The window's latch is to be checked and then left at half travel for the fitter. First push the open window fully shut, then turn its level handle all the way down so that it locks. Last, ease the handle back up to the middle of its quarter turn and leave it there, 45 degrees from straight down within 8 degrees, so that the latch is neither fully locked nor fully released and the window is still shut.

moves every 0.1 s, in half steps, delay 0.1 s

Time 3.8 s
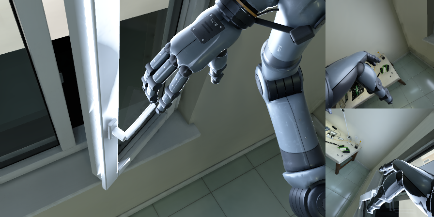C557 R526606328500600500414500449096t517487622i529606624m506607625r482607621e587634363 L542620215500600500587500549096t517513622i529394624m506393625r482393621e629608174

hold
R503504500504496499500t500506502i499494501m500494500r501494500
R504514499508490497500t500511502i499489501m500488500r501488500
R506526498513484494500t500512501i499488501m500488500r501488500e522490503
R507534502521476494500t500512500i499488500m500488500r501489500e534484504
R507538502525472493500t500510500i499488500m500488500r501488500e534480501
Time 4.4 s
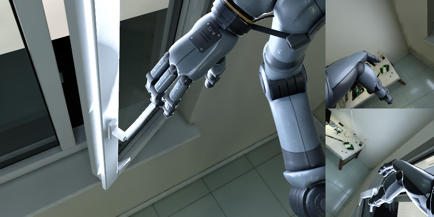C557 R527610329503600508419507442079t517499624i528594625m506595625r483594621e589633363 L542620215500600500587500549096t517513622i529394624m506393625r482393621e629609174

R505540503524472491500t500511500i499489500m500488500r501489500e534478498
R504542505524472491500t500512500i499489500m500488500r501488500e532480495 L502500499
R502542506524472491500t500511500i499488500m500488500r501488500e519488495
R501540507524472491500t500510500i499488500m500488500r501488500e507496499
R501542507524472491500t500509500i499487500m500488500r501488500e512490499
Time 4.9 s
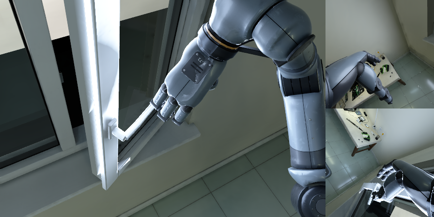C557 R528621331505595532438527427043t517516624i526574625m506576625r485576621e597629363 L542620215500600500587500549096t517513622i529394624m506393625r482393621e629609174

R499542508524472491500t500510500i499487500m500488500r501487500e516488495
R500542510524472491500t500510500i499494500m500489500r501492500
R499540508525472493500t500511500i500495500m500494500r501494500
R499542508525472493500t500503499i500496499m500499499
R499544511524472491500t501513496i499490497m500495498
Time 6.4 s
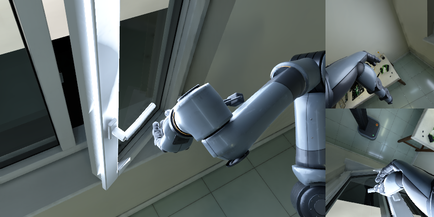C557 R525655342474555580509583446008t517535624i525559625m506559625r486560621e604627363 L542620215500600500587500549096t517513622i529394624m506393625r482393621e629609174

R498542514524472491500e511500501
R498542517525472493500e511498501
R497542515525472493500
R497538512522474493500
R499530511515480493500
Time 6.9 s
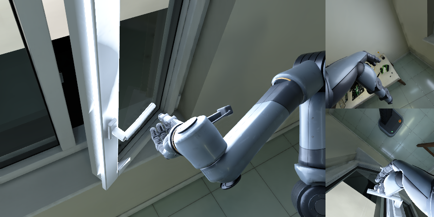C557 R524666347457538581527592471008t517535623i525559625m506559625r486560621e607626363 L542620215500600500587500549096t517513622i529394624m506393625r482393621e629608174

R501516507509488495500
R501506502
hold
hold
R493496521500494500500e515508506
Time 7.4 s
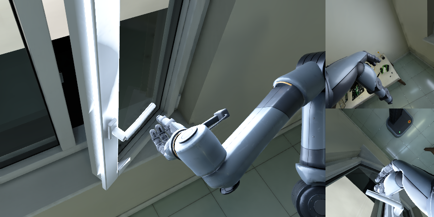C557 R523669348451535580531593479008t517535623i525559625m506559625r486560621e608625362 L542620215500600500587500549096t517513622i529394624m506393625r482393621e629608173

R485494540500488503500e526514510
R482496535498494501500e509512508
R479500519500504500500
R477500510500508500500
R478500505500508500500
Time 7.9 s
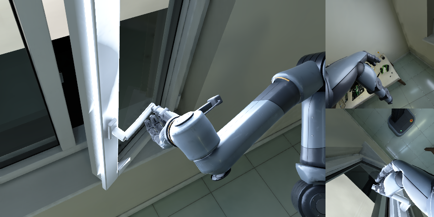C557 R519668354449535579531593479008t517535623i525559625m506559625r486560621e609627364 L543619216500600500587500549096t517513622i529394624m506393625r482393621e629609174

R475502507501508502500
R470504514505508506500t499500500r500499499
R468506518507504512500
R468506518509500518500
R469508519512500521500
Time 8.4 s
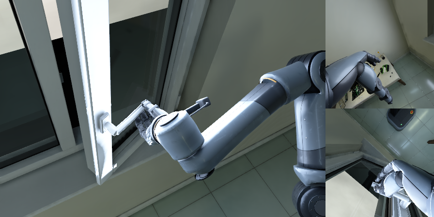C557 R512668357452529583524595481010t517533624i525559625m506560625r486560621e603627363 L543620215500600500587500549096t517513622i529394624m506393625r482393621e629609174

R472508519513498520500t499502500
R474508518515498519500r500499500
R474506518515498519500
R473508521515498516500t499503499
R471508525517498515500t499504499
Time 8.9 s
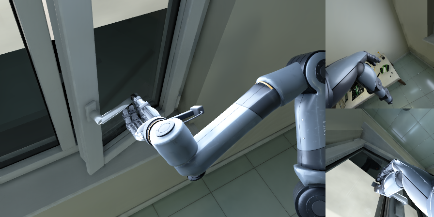C557 R505669362448508585506600494010t517533624i525559625m506559625r486560621e602626362 L543620215500600500587500549096t517513622i529394624m506393625r482393621e629609174

R471510525518498516500
R471510525518498516500t500504499
R473510527518498514500
R475510527519498511500t500505498
R477508526519498511500t500506498
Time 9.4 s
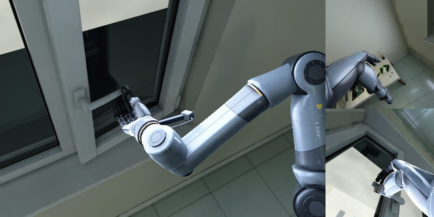C557 R498670369447486584492599511011t516532624i525559625m506559625r486559621e598626361 L543620215500600500587500549096t517513622i529394624m506393625r482393621e629608174

R480508523516500508500t501507498
R482508519511502504500
R484506515503504500500t501507498
R490502513500506500500t501508499
R491502512t501507499
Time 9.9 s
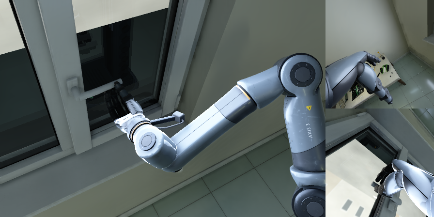C557 R494671373450476583487597521008t516535623i525559625m506559625r486559621e593628361 L543620215500600500587500549096t517513622i529394624m506393625r482393621e629609174

R492500509500504500500t501504499
R492498509500504500500t501502499
R488500514499504498500
R488504517499504498500t500499501
R488504520500506500500t499498501
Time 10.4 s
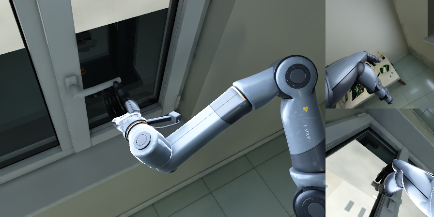C557 R492671374453475585488597521004t518539622i525559625m506559625r486559621e590630362 L543619214500600500587500549096t517513622i529394624m506393625r482393621e629609174

R485504522
R483504524499504498500t498497501
Rt498496501 L491500512
R485504527t497496502
Rt497495502
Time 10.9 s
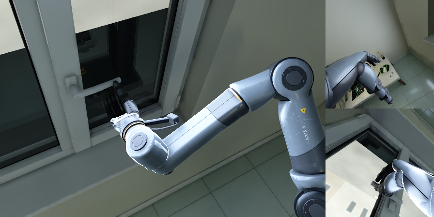C557 R492670374455475586488597522007t518536623i525559625m506559625r486559621e588631362 L544619214500600501587500549096t517513622i529394624m506393625r482393621e629609174

Rt498500500
hold
R502502499i500501500m500501500r500502500
R510496490500496500500t501502498i501506500m500507500r499507500 L502500496
R513494484500492500500t502498498i501510500m500511500r499509500 L502500496
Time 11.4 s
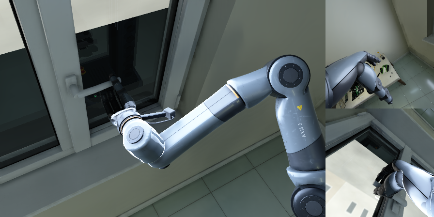C557 R491671377455475586488597522017t515527625i525560625m506560625r486560621e589631362 L542619216500600500587500549096t517513622i529394624m506393625r482393621e629608174

Rt502496498r499509500
R500498503499498498500
R491500515t500498500
R487504523t500499501
R490514523
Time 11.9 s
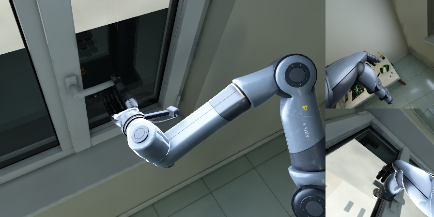C557 R491670377452476584488597521030t517524623i526570625m506570625r485570621e591629361 L542619215500600500587500549096t517513622i529394624m506393625r482393621e629609174

R494520515
R495522509
R495522509
R493522511497498505500t501506499
R489524511493498511500t501510499
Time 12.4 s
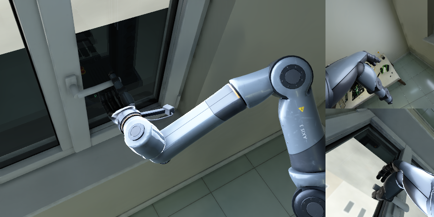C557 R489674381452475584487597521039t516515624i526570625m506570625r485570621e589631362 L543619215500600500587500549096t517513622i529394624m506393625r482393621e629608174

R486528511490500513500t501514499
R483536511488500517500t502517499
R480542510485500520500t502522498
R477550510483500521500t503527498 L489502509
R475556507482498522500t504533497
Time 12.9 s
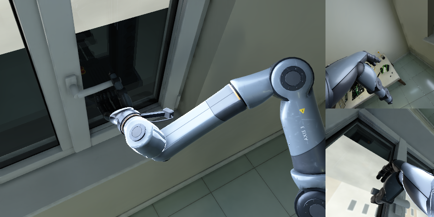C557 R487676381457475586470595512049t514505624i526570625m506570625r485570621e588631362 L544619214500600501587500549096t517513622i529394624m506393625r482393621e629608174

R472562507480498523500t505537496
R467564503476496524500t506540495
R464562500473494524500t507543494
R460560498472492522500t507545492 L478504515
R456560496469492522500t507545491
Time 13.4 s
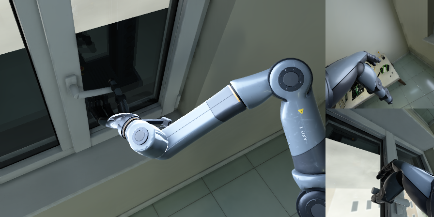C557 R485683379460481590447585494044t515510624i526570625m506570625r485570621e588633362 L545619214499600501587500549096t517513622i529394624m506393625r482393621e629609173

R452558494469490522500 L476504514
R449554487470490524500
R448550482472488522500
R447546475473488524500 L475506504
R448542472474488525500t504528493
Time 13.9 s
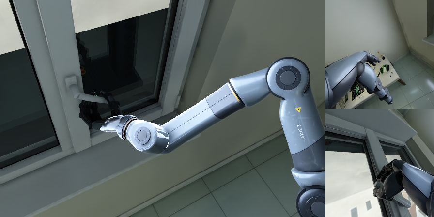C557 R479690376456494590431566470028t517525623i526570625m506570625r485570621e588634363 L545619215499600500587500549096t517513622i529394624m506393625r482393621e629609174

R447538468474486525500t504526493
R444532465477490526500
R443528463479494529500t503525494
R442526462481496530500
R441520460482498529500t502524494
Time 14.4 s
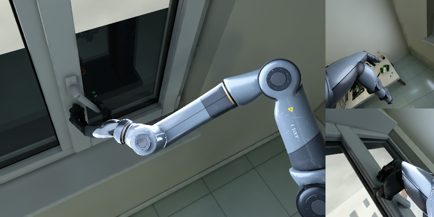C557 R472693372451500587419538454028t519525623i526570625m506570625r485570621e585637364 L545619216499600500587501549096t517513622i529394624m506393625r482393621e629609173

R443514461484500528500t502525494 L477508493
R445510459484498528500t501525494
R449508461486498524500
R454504465489500519500t501525494
R460502465491500515500t501525494
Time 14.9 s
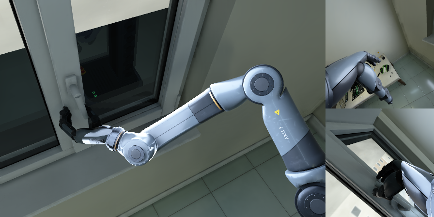C557 R465695367451500587414510451030t518524624i526570625m506570625r485570621e579643364 L545619217499600500587501549096t517513622i529394624m506393625r482393621e629609173

R463500466493498513500
R465500469495500509500
R468500469497500505500t500525494
hold
R473500473498500501500
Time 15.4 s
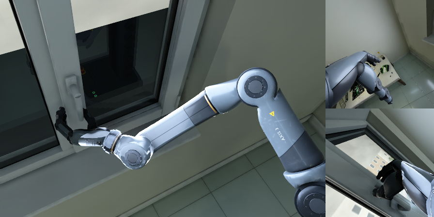C557 R463694366450500587413500450031t518523624i526570625m506570625r485570621e577646363 L545619217500600500587501549096t517513622i529394624m506393625r482393621e629609173

Rt500525494
hold
R476500476
R499500488
R523500507
R539496517t501520495
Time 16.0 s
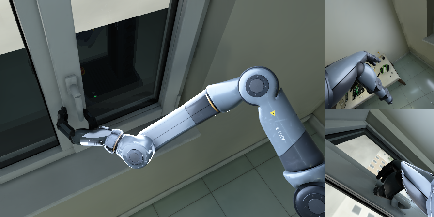C557 R464695367449500586414500449023t516531623i526570625m506570625r485570621e578645363 L544619216500600500587500549096t517513622i529394624m506393625r482393621e629609173

R551492526t501511497
R556490529503502498500t501502499
R554492534505500493500t500491503
R543490532509500483500t499482504i500497499
R543486532513498474500t499482504i499488499r500495499e546464497
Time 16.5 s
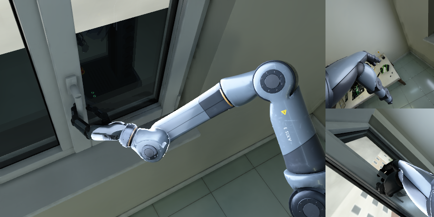C557 R473693370448500585415505448021t517540621i527582626m506572625r485575621e586635363 L541620214501600500587499550096t517513622i529394624m506393625r482393621e630609173

R551482536516496472500t500487502i498483498m500497499r501494499e548462493
R558478541516496469500i498478498m500495499r501493499
R558474541518496468500i498475497r501493499
R554470539518496468500t500499500i498474497m500494499r501492499
R548466536515494468500i498473496r501491499
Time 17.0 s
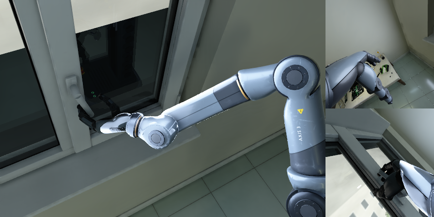C557 R479690374445502584422535448037t517524624i527581625m506572625r485574621e595626360 L540620215501600500587499549096t517513622i529394624m506393625r482393621e629609174

R543462532515494468500i498473496m500495499r501490499
R541460529515494470500i498473495m500496499
R538458526515496473500i498473495r501492499e521460465
R535456526513496477500i498474494e528484491
R534458524511496481500i498474494e534504511
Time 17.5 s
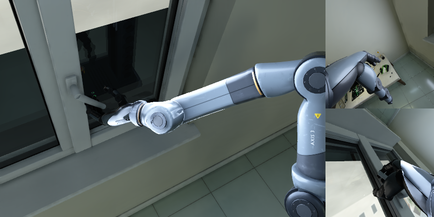C557 R483686377443508582439562451030t517524624i526574625m506567624r485569621e600615352 L539621215501600500587499549096t517513622i529394623m506393625r482393621e629609174

R530462522507498489500m500501500e528508513
R528466519505500493500i498474493r500496499e521502507
R524470517m500502500
R522472515503500500500i498475493m500502501r500497499
R522472515
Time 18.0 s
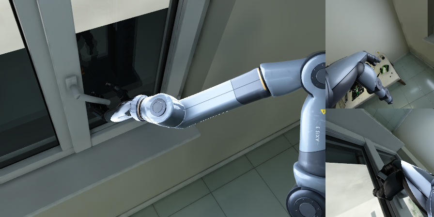C557 R484684378442511581446570453029t517524624i526571624m506569624r486568621e604617355 L540620215501600500587499549096t517513622i529394623m506393625r482393621e629609174

Rr500498499
R520474515t500497500i498478494m500503500r500501499
R511482511t500492500i499484496m500508500r500504500
R503494508t500487500i499492498m500513500r499513500
R494504499t500486500i500499500m500514500r499515501e477504500
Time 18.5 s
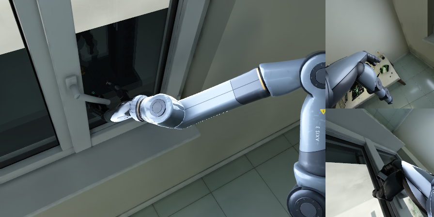C557 R484684379443510581446570453037t517519624i526569624m506575625r485571620e604617355 L541620215501600500587499549096t517513622i529394623m506393625r482393621e629609174

R491512489i500503501r499514500e476506499
R497514474500498497500i501507501r499508500e488502497
R507510461i501512501e501496494
R519498447i501513500e515492496
R535494434i501510500e527498505
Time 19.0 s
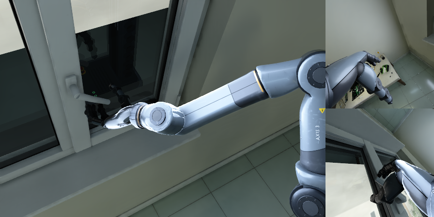C557 R485686374443510581447571453059t517507624i526578625m506587625r484587621e600618355 L542620216500600500587500549096t517513622i529394623m506393625r482393621e629609174

R547490430i501506500e534508514
R552490434e536516520
R543492448e528518519
R531496465e520516515
R515498483
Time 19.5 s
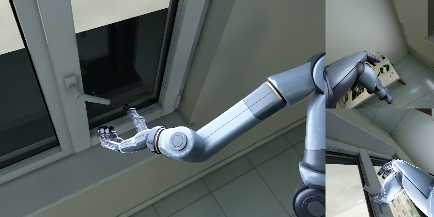C557 R496684356442510581447570453064t517507624i527586625m506587625r484587621e608620359 L543619215500600500587500549096t517513622i529394623m506393625r482393621e629609173

R503500495
hold
hold
hold
hold
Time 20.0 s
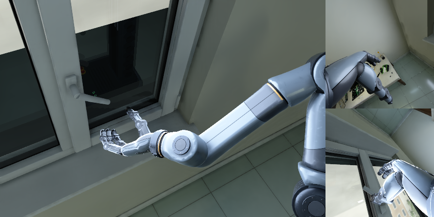C557 R497684355442510581447571453064t517507624i527586625m506587625r484587621e609621359 L542620215500600500587500549096t517513622i529394623m506393625r482393621e629609174

hold
hold
R500498500
hold
hold
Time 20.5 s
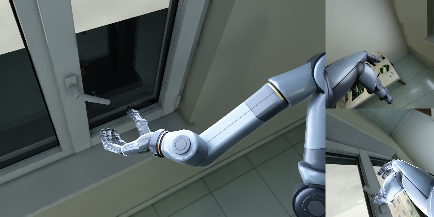C557 R497684355442510581447571453064t517507624i527586625m506587625r484587621e609621359 L542620215500600500587500549096t517513622i529394623m506393625r482393621e629609174

hold
hold
hold
hold
hold
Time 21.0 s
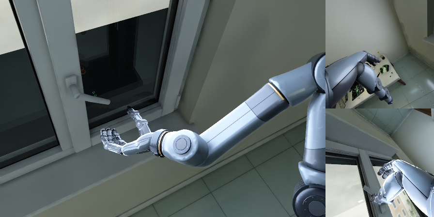C557 R497684355442510581447571453064t517507624i527586625m506587625r484587621e610621359 L542620215500600500587500549096t517513622i529394623m506393625r482393621e629609174

R502500499
hold
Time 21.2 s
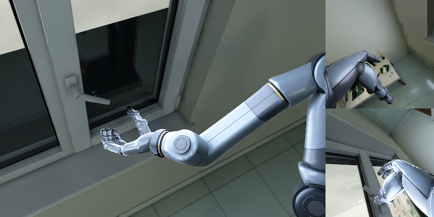C557 R497684355442510581447571453064t517507624i527586625m506587625r484587621e610621359 L542620215500600500587500549096t517513622i529394624m506393625r482393621e629609174

hold
hold
hold
hold
hold
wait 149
done
